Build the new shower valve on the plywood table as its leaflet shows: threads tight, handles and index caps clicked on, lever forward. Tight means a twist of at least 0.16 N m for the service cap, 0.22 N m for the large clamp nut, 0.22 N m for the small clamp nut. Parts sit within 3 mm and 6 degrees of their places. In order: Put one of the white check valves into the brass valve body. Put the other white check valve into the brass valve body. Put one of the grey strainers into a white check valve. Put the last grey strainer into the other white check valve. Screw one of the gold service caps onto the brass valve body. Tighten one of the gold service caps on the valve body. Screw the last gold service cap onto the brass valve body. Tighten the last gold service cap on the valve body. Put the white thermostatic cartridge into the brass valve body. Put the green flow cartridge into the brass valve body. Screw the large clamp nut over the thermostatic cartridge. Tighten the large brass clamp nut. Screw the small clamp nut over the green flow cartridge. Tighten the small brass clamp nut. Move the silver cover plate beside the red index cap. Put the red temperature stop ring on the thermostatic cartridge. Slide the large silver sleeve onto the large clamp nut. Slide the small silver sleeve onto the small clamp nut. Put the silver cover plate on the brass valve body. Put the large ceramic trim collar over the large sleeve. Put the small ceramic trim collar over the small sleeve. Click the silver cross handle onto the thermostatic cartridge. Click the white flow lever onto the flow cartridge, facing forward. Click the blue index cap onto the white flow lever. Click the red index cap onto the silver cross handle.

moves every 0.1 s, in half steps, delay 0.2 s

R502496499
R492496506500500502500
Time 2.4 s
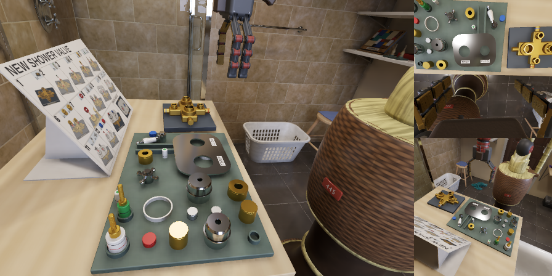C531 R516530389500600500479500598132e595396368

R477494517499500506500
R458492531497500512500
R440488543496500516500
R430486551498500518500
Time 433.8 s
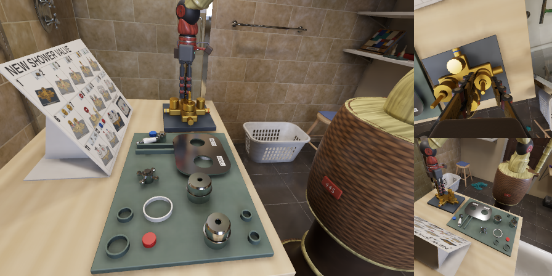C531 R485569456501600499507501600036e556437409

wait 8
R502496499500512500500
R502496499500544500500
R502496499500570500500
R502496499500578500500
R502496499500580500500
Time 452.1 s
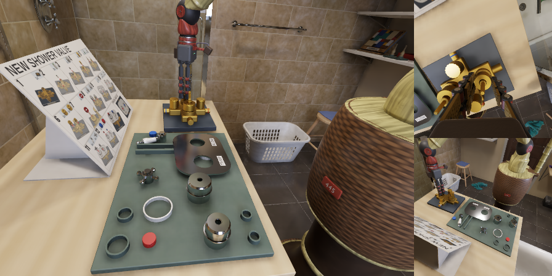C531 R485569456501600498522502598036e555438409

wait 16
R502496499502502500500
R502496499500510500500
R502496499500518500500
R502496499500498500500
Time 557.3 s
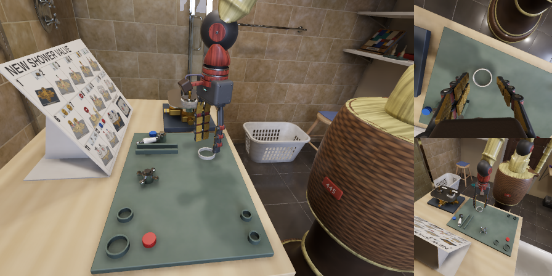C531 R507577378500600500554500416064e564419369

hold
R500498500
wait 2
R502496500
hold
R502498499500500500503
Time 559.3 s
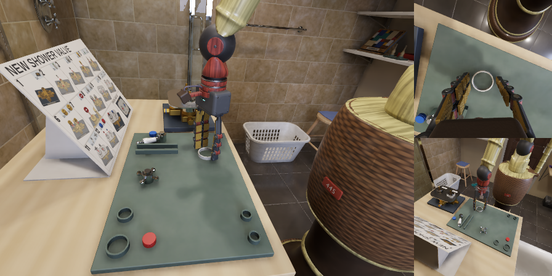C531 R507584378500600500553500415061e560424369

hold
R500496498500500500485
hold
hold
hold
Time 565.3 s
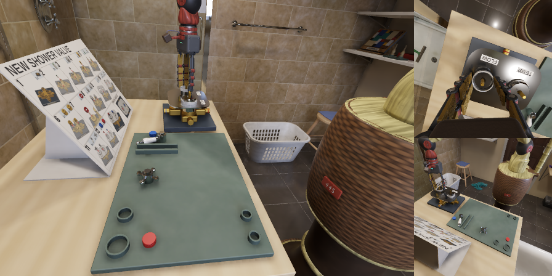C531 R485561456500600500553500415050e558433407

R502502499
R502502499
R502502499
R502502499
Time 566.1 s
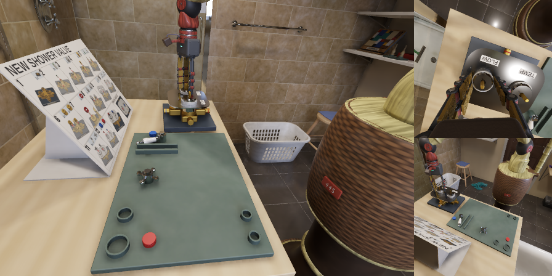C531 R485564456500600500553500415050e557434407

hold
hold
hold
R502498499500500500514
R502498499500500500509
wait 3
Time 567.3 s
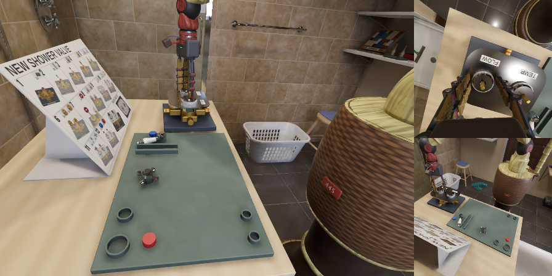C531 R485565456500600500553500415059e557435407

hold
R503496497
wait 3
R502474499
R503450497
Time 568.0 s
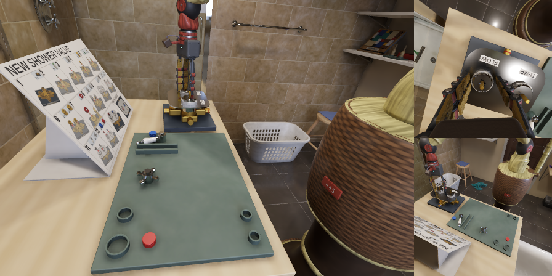C531 R485565455500600500553500415059e557435407

R502430490
R502428474
R496448448500502500500
R495476420498506500500
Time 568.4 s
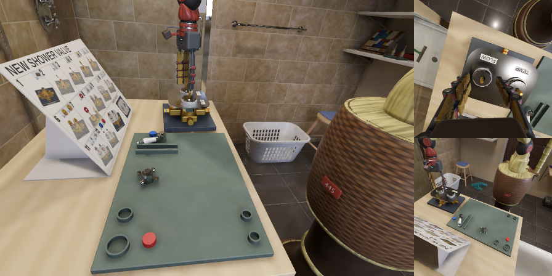C531 R485554454500600500553500415059e561427404

R492494404499508498500
R489496401500506500500
R490496399500506500500
R491496399498506500500
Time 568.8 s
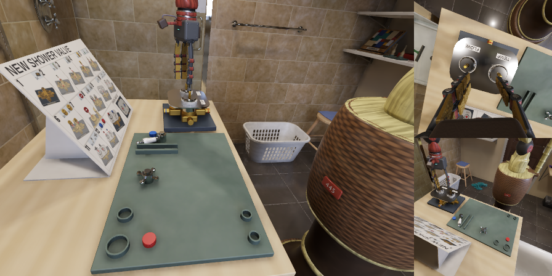C531 R483550437500600500550500413059e561422394

R490498399498506500500
R489502401500506500500
R490506399
R490510399
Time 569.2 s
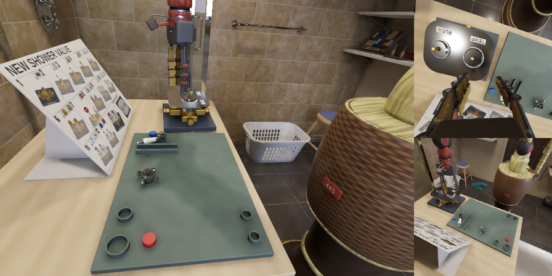C531 R481550418500600500546500411059e561420386

R489514401498500501500
R486516404
R486518404
R487518402
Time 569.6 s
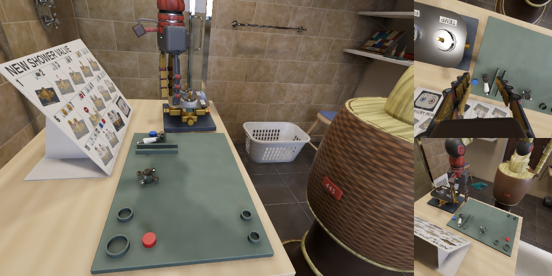C531 R478553394500600501545500411059e558419374

R487518400
R487516402
R489518403
R488522405
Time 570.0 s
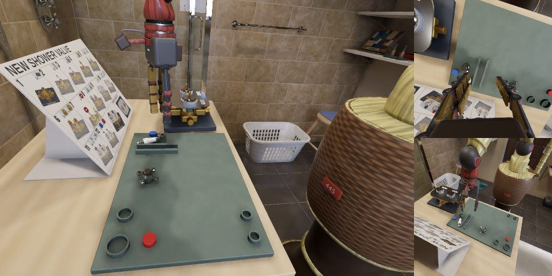C531 R475557375500600500545500411059e556421366

R492538416
R494554433
R497556452
R499542471
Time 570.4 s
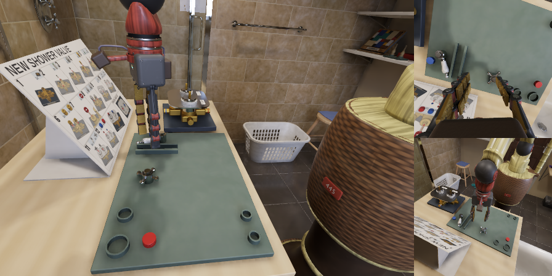C531 R472563355500600501545500411059e551425357

R501520488
R502504499
hold
hold
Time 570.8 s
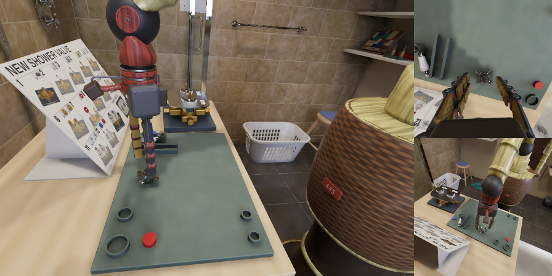C531 R471573348500600500545500411059e547431353

hold
hold
hold
hold
R501498502
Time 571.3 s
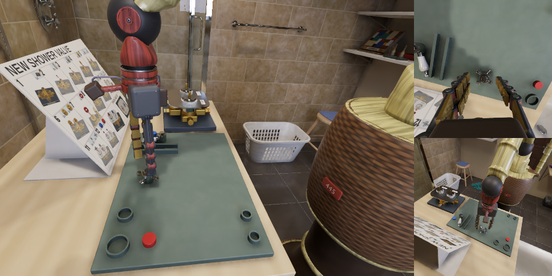C531 R471573348500600500545500411059e547431353

hold
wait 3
R502500500
R500506500500502500497
R500510498500502500507
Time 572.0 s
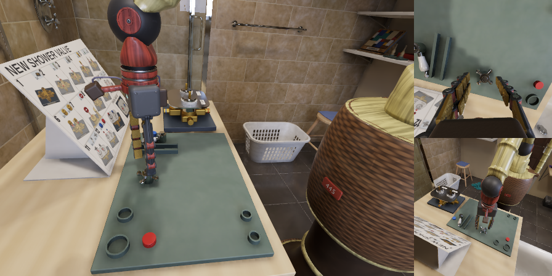C531 R471574348500600500545500411059e547431353

R500508498
R502508499
R502508500
R502508500
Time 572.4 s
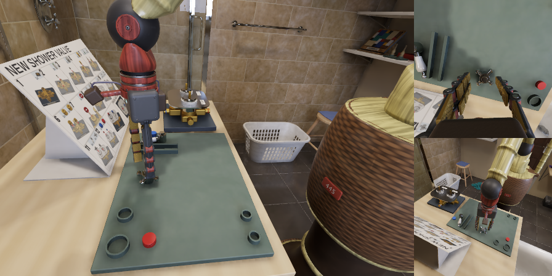C531 R470576348500600500544500410056e546433353

R502508500
R504508501
R502508500
R502508500
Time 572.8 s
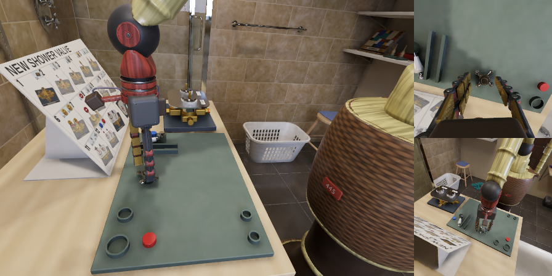C531 R470579348500600500544500410056e545435353

R502508500
R502508500
R502504500
hold
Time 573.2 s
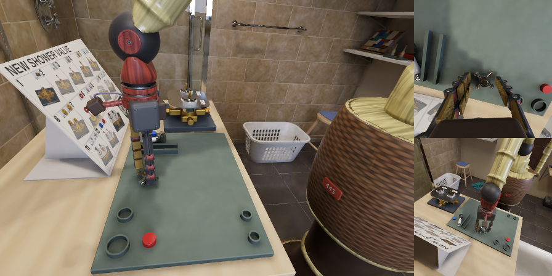C531 R470581348500600500544500410056e544436353

hold
R502496500500500500472
hold
hold
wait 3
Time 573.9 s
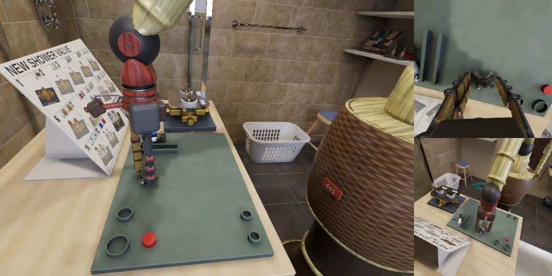C531 R470582348500600500544500410056e544436353

hold
hold
hold
hold
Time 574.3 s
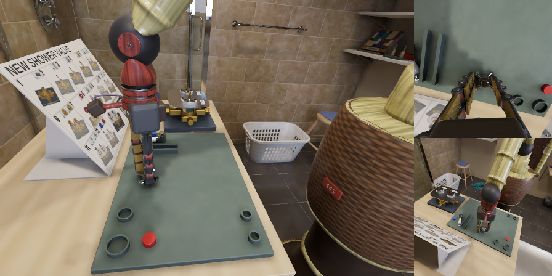C531 R470582348500600500544500410037e544436353

hold
hold
R502476500
R504452501
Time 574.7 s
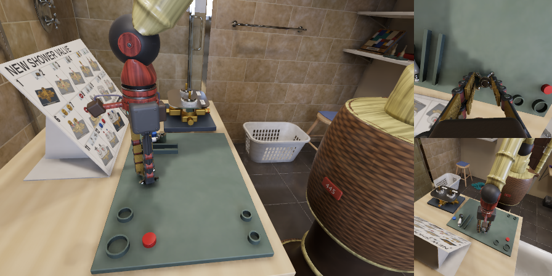C531 R470582348500600500544500410036e544436353

R503426505
R507414514500498500500
R511418538500490500500
R518434562500482498500
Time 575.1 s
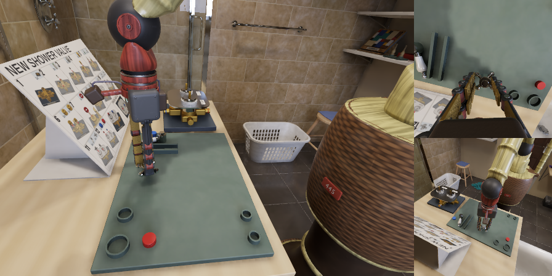C531 R471571348500600500544500410036e549428354

R520448581500478498500
R522454590500476498500
R525458592500476498500
R527458591500476500500
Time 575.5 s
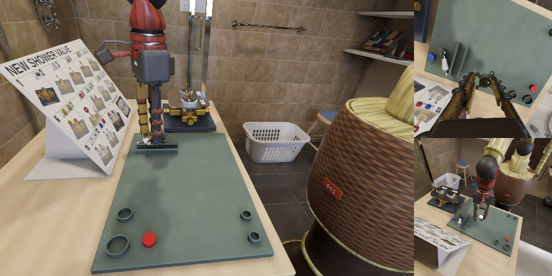C531 R474559360500600500554500416036e555422359

R529458591502474500500
R527454591502474500500
R525456591502476499500
R523456590502476499500
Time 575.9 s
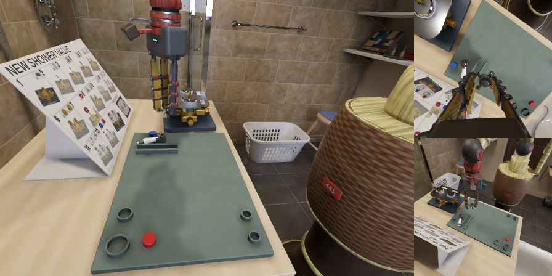C531 R479550380499600499569500427036e562416368

R523462590502478499500
R521468592500482500500
R521480593500490500500
R520490597
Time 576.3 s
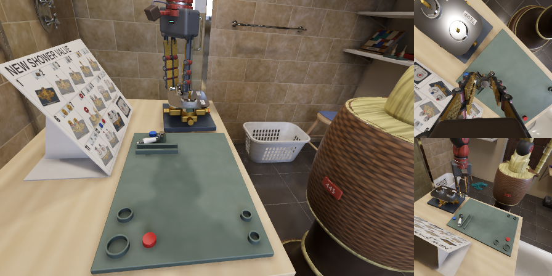C531 R485541402500600500581500442036e568412378

R517496599502500499500
R514496596
R511500575
R509504547
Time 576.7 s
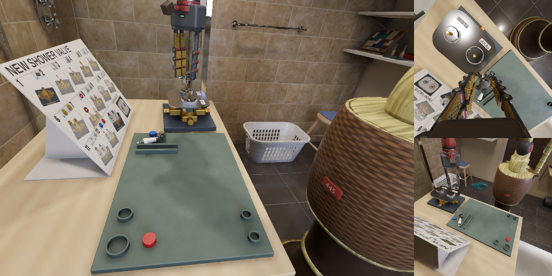C531 R488540421500600499583500444036e568413385

R507504520
hold
hold
hold
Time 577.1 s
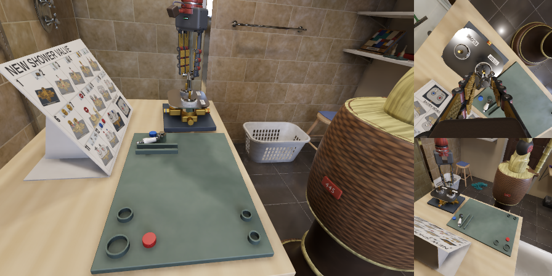C531 R489541433500600500583500444036e568415391

hold
hold
hold
R503496497
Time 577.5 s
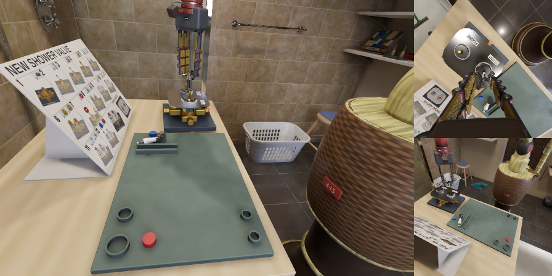C531 R489541433500600500583500444036e568415391

hold
hold
hold
R502502499
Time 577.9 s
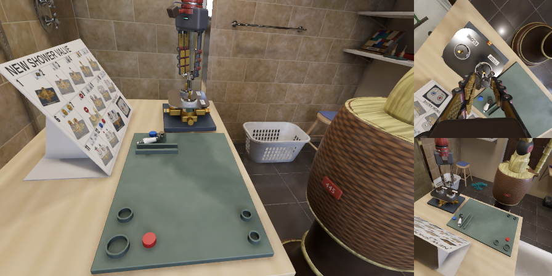C531 R489541432500600500583500444036e568415391

R502510499
R502518499
R502524499
R502528499
R502526499
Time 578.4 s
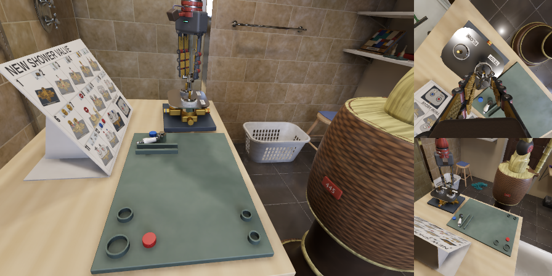C531 R489544432500600500583500444036e567416391

R500518500
R502512499
hold
R505500497
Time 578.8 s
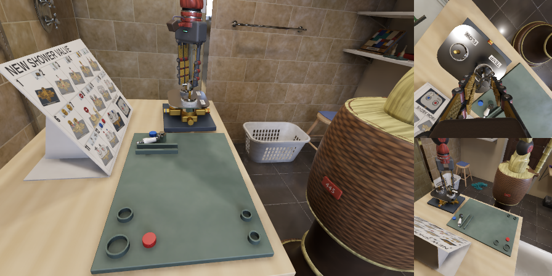C531 R489550433500600500583500444036e564419393

R502496499
hold
hold
hold
R502496500
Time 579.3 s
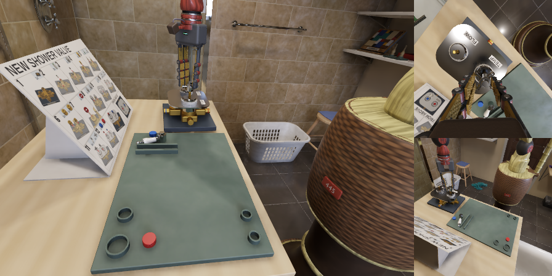C531 R489551433500600500583500444036e564420393

R502498500
R502500500
R502502499
R502502499
R502500499
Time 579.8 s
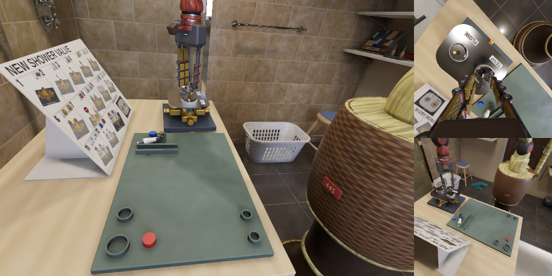C531 R489552433500600500583500444036e564420393

R502500499
R502502499
R502504499
R502502499
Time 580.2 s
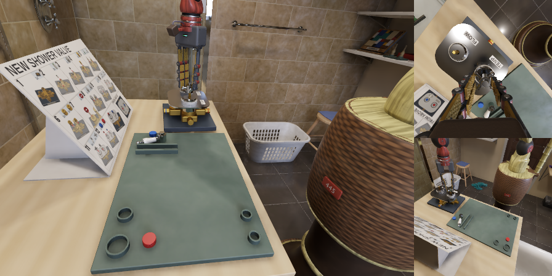C531 R489553433500600500583500444036e563421393

R504500499
R504500499
R502500499
R502502499
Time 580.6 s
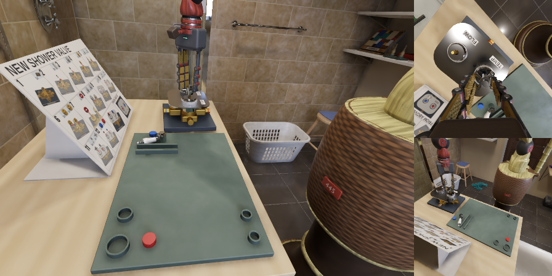C531 R489554433500600500583500444036e563421394

R502502499
R502502499
R502500499
R502500499
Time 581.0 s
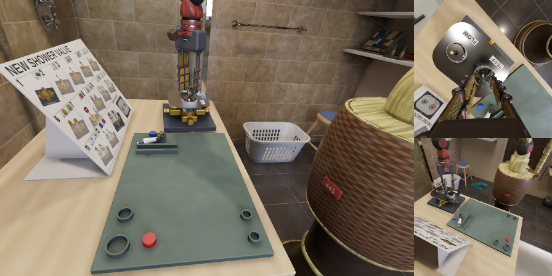C531 R489556433500600500583500444036e563422394

R502502499
R502502499
R502502499
R504502499
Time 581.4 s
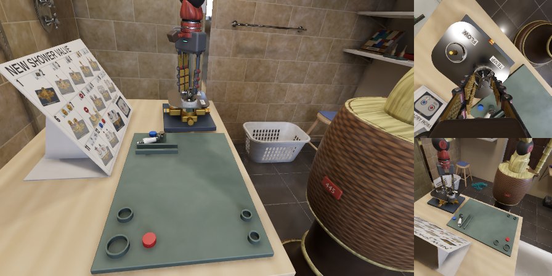C531 R489557433500600500583500444036e562423394

R504502499
hold
hold
R504502499
R504502499
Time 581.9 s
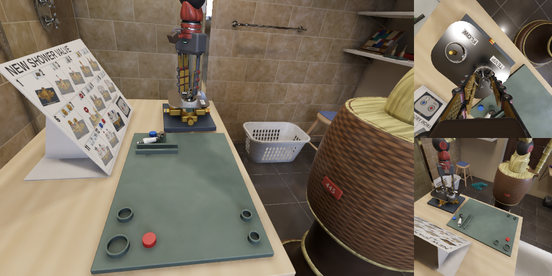C531 R489557433500600500583500444036e562423394

R504504499
hold
hold
R504506499
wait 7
R504504499
R504502499
R504500499
R504498499
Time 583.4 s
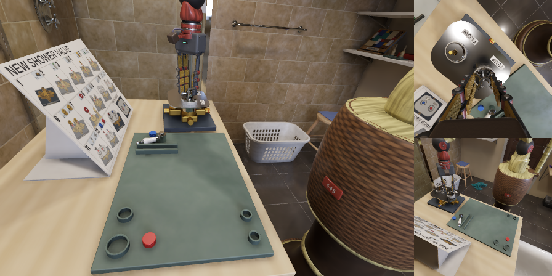C531 R489558433500600500583500444036e562423394

R504496499
hold
R504494499
R504492499
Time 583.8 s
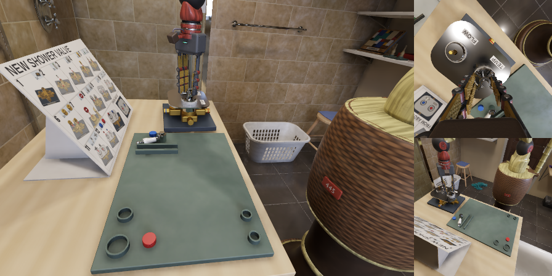C531 R489558433500600500583500444036e562423394

hold
hold
hold
hold
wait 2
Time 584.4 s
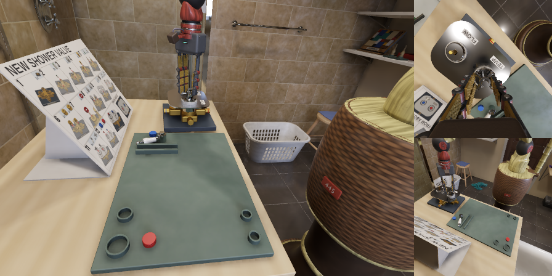C531 R489558433500600500583500444036e562423394

hold
R504494499
R504496499500500500518
hold
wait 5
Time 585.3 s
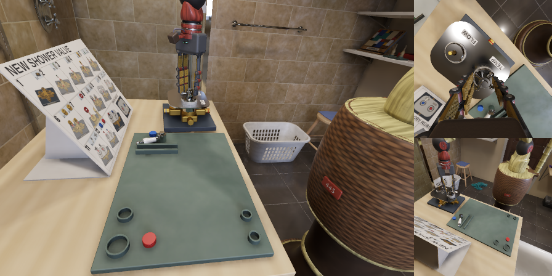C531 R489557433500600500583500444046e562423394

R500496498
hold
hold
hold
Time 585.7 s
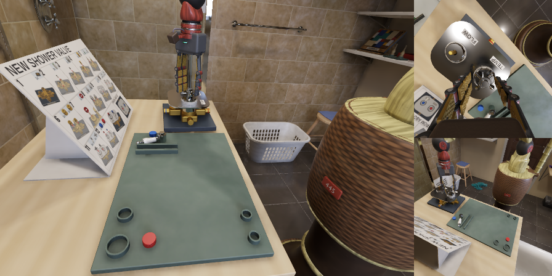C531 R489557433500600500583500444054e562423394

R502478499
R503458497
R500442490502502500500
R495440478500506500495
R484460457500516500500
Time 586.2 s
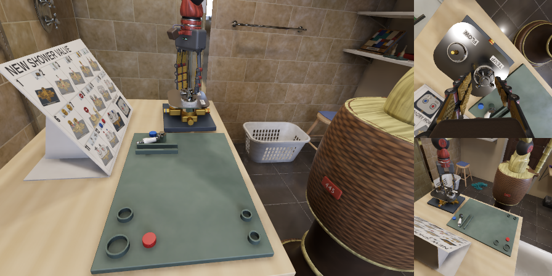C531 R489552433500600500583500444054e565419392

R472488436500524500491
R467504422500528500500
R466506420500528500491
R468506420500530500500
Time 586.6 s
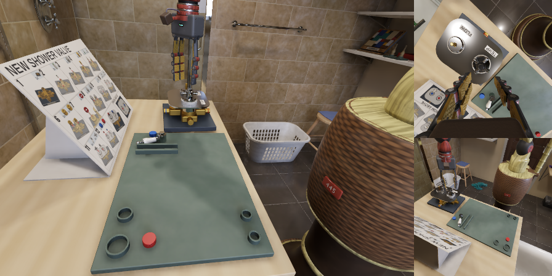C531 R484546422500600501575501433047e563417386

R470508421500530502496
R471512425500528502500
R475522434500524502500
R481544452498514500500
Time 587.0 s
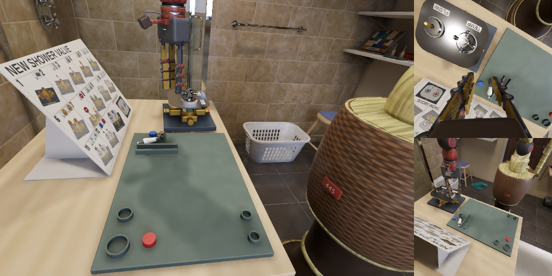C531 R477549405500600501558501419038e559419379

R487564468
R491576479
R494576482500500502503
R499562487
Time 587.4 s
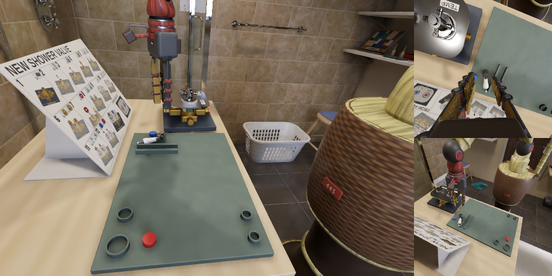C531 R472560396501600501551500414038e551427377

R500544492
R501520494
R505504497500500502503
R502494499500500502495
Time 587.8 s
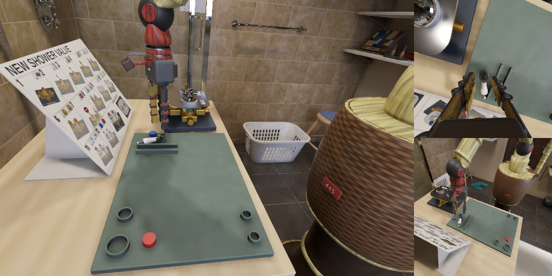C531 R471572394501600500551500414038e548432376

hold
hold
R502498500500500500505
hold
